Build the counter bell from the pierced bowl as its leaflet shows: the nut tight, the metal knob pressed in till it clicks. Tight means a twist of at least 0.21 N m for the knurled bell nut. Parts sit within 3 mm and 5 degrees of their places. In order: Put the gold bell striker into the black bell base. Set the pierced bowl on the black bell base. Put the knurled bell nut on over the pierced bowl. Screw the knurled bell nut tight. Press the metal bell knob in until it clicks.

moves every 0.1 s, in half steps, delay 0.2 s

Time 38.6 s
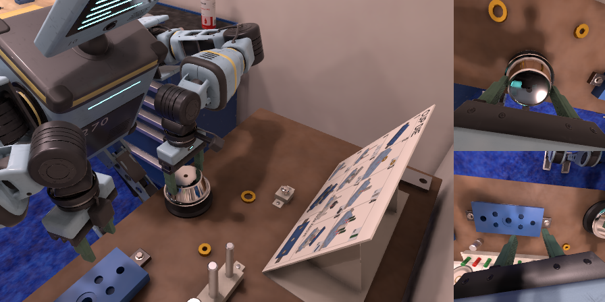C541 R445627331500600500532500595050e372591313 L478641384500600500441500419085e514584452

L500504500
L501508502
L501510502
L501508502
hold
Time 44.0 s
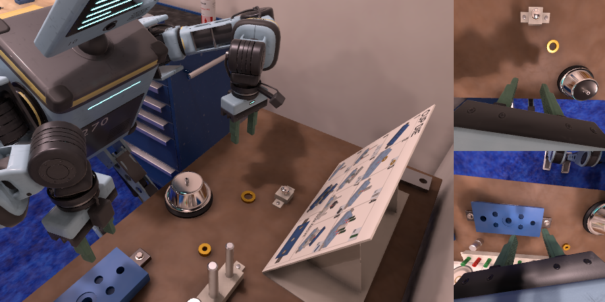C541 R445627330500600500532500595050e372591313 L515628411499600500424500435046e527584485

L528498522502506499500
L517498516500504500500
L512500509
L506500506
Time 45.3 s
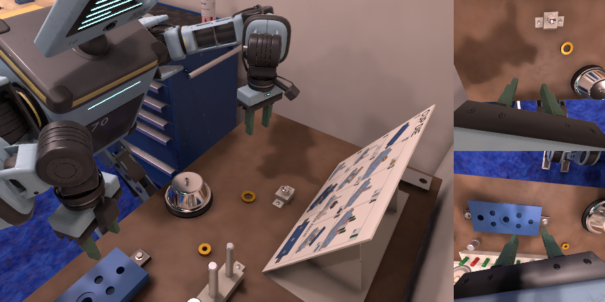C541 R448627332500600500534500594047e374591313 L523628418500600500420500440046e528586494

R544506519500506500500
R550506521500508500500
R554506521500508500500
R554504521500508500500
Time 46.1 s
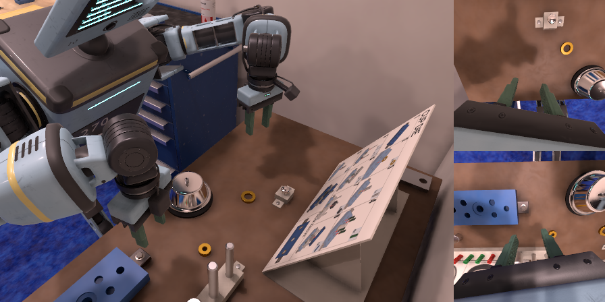C541 R468629339500600500543500590047e394589316 L523628418500600500420500440046e528586494

R557510521500508500500
R557514521499508498500
R552524520499510498500
R544536519500508500500
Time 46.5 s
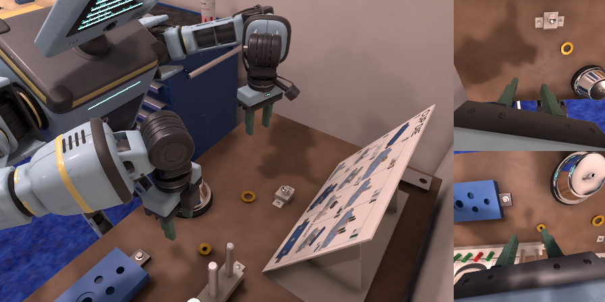C541 R480631344499600500549500587047e407588320 L523628418500600500420500440046e528586494

R532548512500508500500
R521554505499508498500
R509550500501508497500
R504544498500506500500
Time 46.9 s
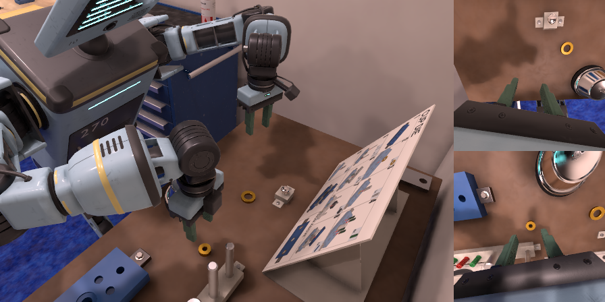C541 R489640347499600500554501584047e416591325 L523628418499600500420500440046e528586494

R499536498500504500500
R500530500500504500500
R500522500
R500516500
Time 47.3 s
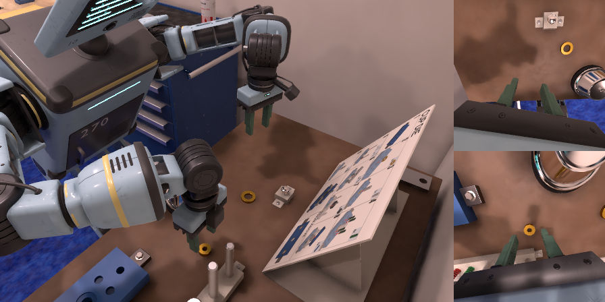C541 R490649347499600500558500582047e416596324 L523628418499600500420500440046e528586494

R499508498
hold
hold
hold
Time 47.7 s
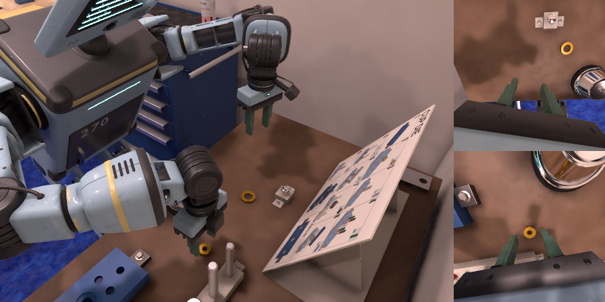C541 R490652347499600500559500581047e416598324 L523628418499600500420500440046e528586494

R502506499
R503514501500502500495e497500499
R501522502
R501524502499500498500
R500522500
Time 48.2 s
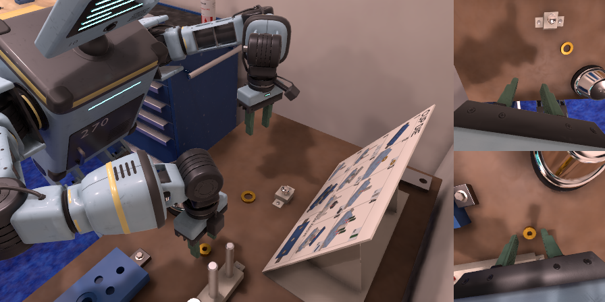C541 R490654347500600500559500581042e416598324 L523628418499600500420500440046e528586494

R500518500
R500510500
R500504500
hold
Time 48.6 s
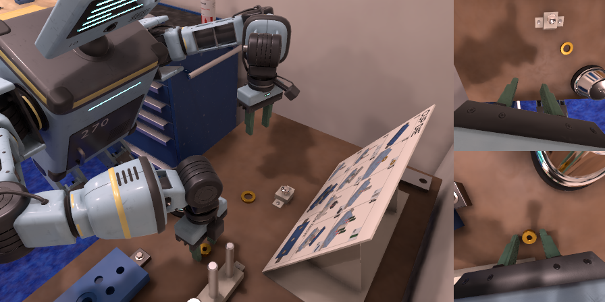C541 R490658347500600499559500581042e416600324 L523628418500600500420500440046e528586494

hold
R500500500502500499460
R500500500502500499460
R500500500500500500460
R500500500500500500472
hold
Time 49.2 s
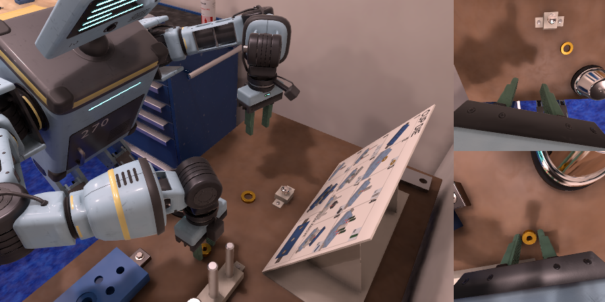C541 R490658347501600500559499581028e416601324 L523628418499600500420500440046e528586494

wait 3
R500496500
R502490499
R502480499
R500474500
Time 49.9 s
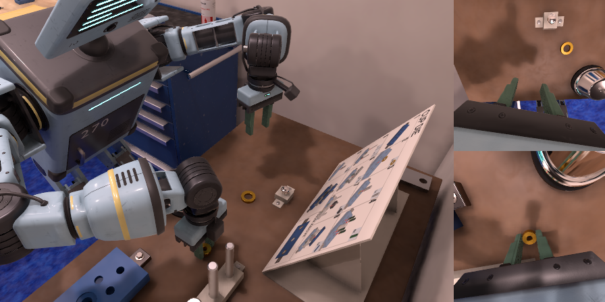C541 R490658347501600500559499581027e416601324 L523628418499600500420500440046e528586494

R500466500
R498460501
R498452501
R500446500
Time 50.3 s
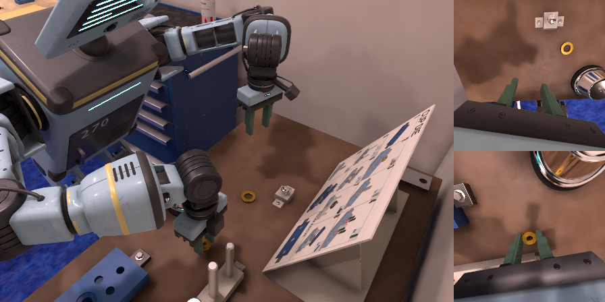C541 R490653347501600500559499581027e416598324 L523628418499600500420500440046e528586494

R498442505499500503500
R495444516
R489452531
R485462544e501474506
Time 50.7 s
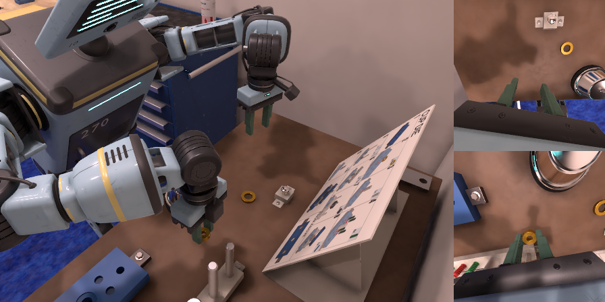C541 R490642347500600500559500581027e416593325 L523628418499600500420500440046e528586494

R485476551e501476506
R484484554
R483494557
R483492557
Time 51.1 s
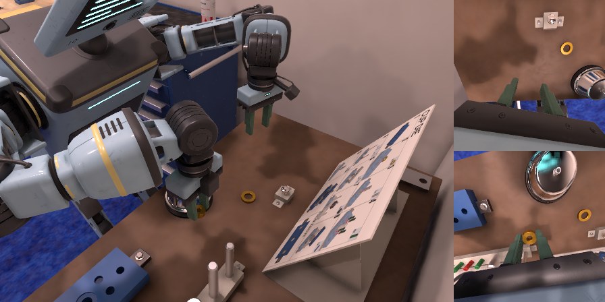C541 R487633356500600500559500581027e417587326 L523627418500600500420500440046e528585494

R484494559
R482496560 L500500500
R481498558
R479500554
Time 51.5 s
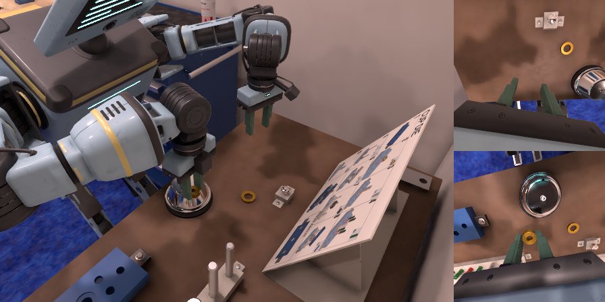C541 R484632368500600500559500581027e419586328 L523628418499600500420500440046e528586494

R483502548
R485506540
R491512530
R493518520
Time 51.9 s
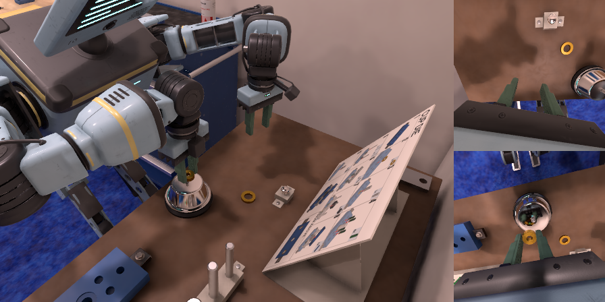C541 R480632380500600500559500581027e421585330 L523628418499600500420500440046e528586494

R496516509
R499512503
hold
hold
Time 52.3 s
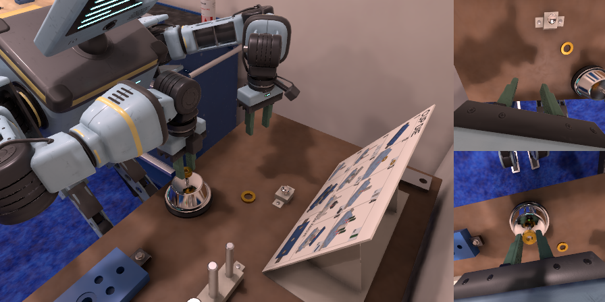C541 R478635384500600500559500581027e423586331 L523628418499600500420500440046e528586494

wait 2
R501502497
R501504497
R500506500
R498506501
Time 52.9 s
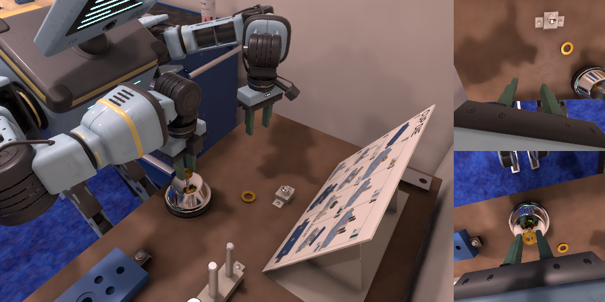C541 R478635384500600500559500581027e423587331 L523628418499600500420500440046e528586494

R497508499
R499510498
R500510500
R501508502
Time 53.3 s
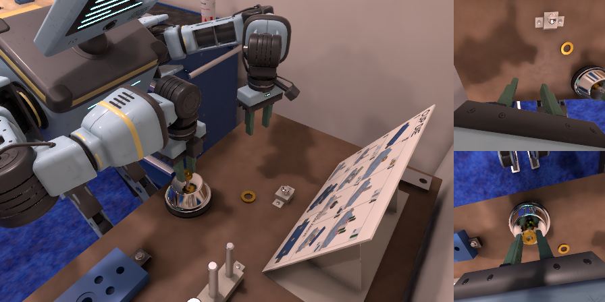C541 R478637384500600500559500581027e423587331 L523628418499600500420500440046e528586494

R501508502e501498502
R500508500e497496499
R500498500e499502498
hold
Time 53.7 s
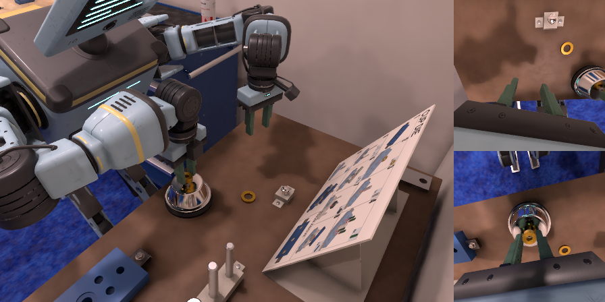C541 R478639384500600500559500581027e423588331 L523628418499600500420500440046e528586494

hold
hold
R500500500
hold
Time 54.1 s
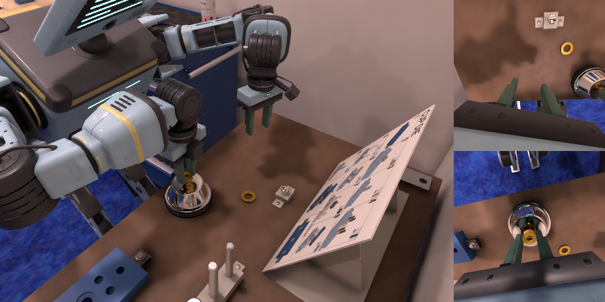C541 R478639384500600500559500581027e423588330 L523628418499600500420500440046e528586494

hold
R498502501
hold
R498504501
R500504500
R500504500
R500504500
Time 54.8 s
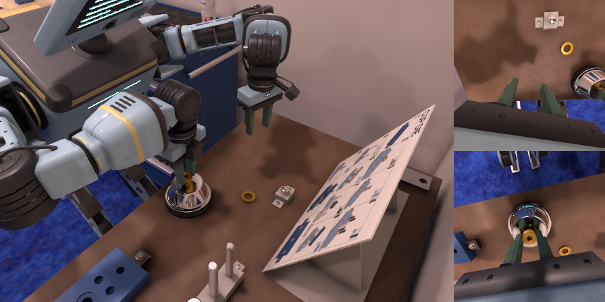C541 R478639384500600500559500581027e423589330 L523628418499600500420500440046e528586494

hold
R500502500
R500502500
R500504500
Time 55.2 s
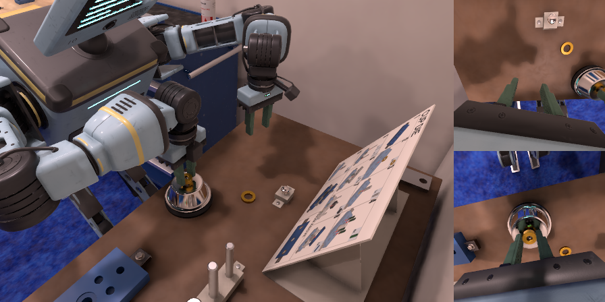C541 R478640384500600500559500581027e423589330 L523628418499600500420500440046e528586494

R500504500
hold
hold
R500504500500500500504
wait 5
R500504500500506500500
R500504500500518500500
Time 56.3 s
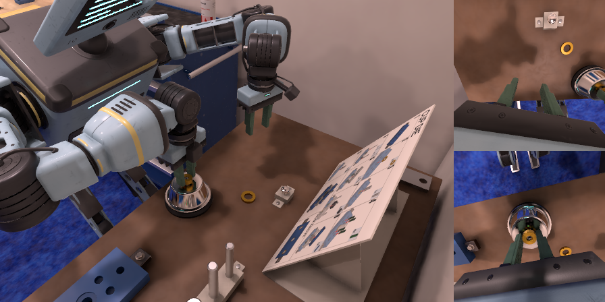C541 R478640384500600500559500581027e423589330 L523628418499600500420500440046e528586494

R500504500500528500500
R500504500500532500500
R500504500500532500500
R500504500500532500500
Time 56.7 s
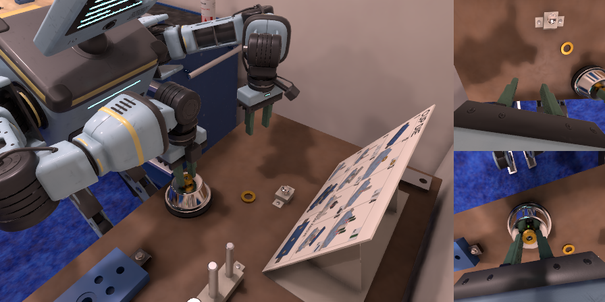C541 R478640384500600500568500573027e423589330 L523628418500600500420500440046e528586494

R500504500500532500500
R500504500500532500500
R500504500500532500500
R500504500500532500500
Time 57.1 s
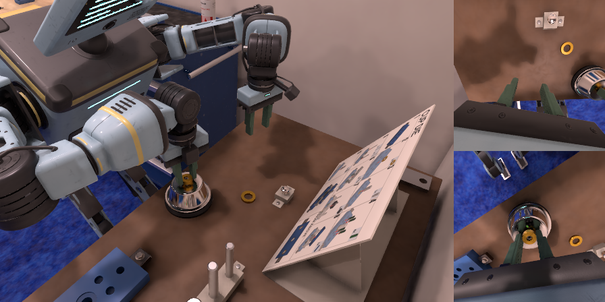C541 R478640384500600500583500556027e423588330 L523628418500600500420500440046e528586494

R500504500500532500500
R500504500500532500500
R499504498500532500500
R499504498500532500500
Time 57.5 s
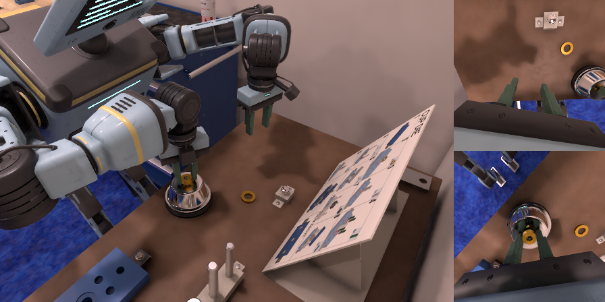C541 R478640385500600500594500535027e423588330 L523628418499600500420500440046e528586494

R500504500500532500500
R500506500500532500500
R500506500500532500500
R500504500501532502500
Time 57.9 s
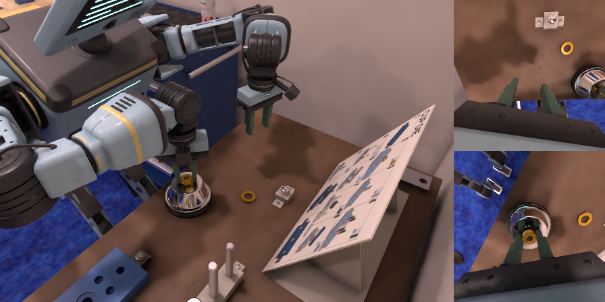C541 R478641385500600500599500513027e423587330 L523628418499600500420500440046e528586494

R500504500501526502500
hold
hold
R500504500498504501500
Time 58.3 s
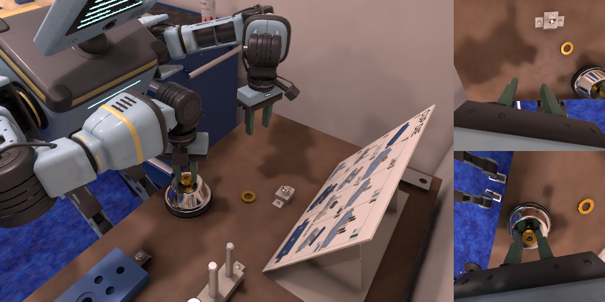C541 R478641385500600500600500491027e423587331 L523628418499600500420500440046e528586494

R500504500498530501500
R500504500500560500500
R500504500500576500500
R500504500500578500500
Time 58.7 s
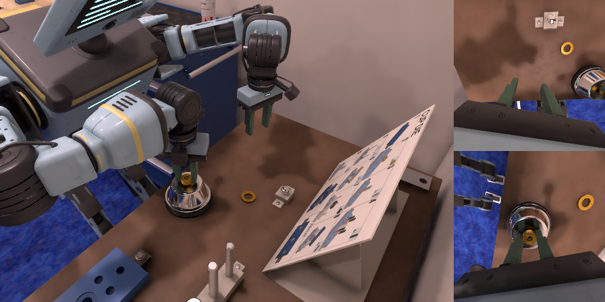C541 R478641385500600499598500481027e423587331 L523628418500600500420500440046e528586494

R500504500500580500500
R500504500500580500500
R499504498500580500500
R499504498500580500500
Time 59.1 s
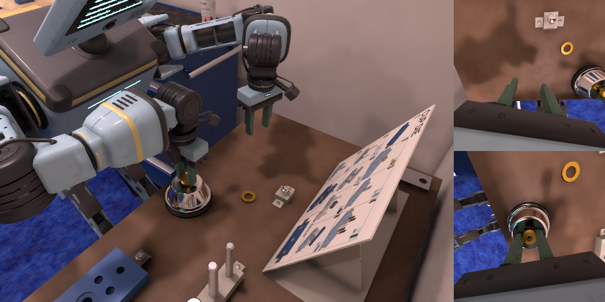C541 R478641384500600500573500432027e423585331 L523628418499600500420500440046e528586494

R499504498500580500500
R499504498500580500500
R500504500500580500500
R500504500500580500500
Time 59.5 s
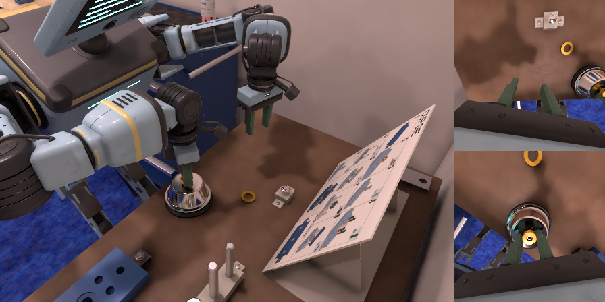C541 R478641384500600500523500403027e422584331 L523628418499600500420500440046e528586494

R500504500500580500500
R499504498500578500500
R499504498500578500500
R500504500500580500500
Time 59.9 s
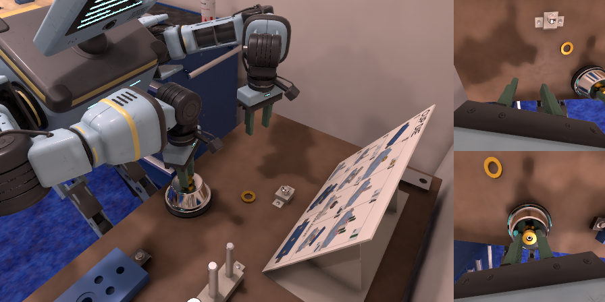C541 R478641384500600500466500406027e422582332 L523628418500600500420500440046e528586494

R500504500500580500500
R500502500500580500500
R500504500500580500500
R500504500500580500500
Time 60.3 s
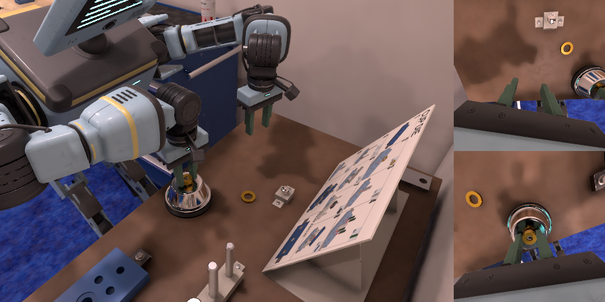C541 R478641384500600500420500440027e422579332 L523628418500600500420500440046e528586494

R500502500500578500500
R500502500500578500500
R500502500500580500500
R498504501500576500500
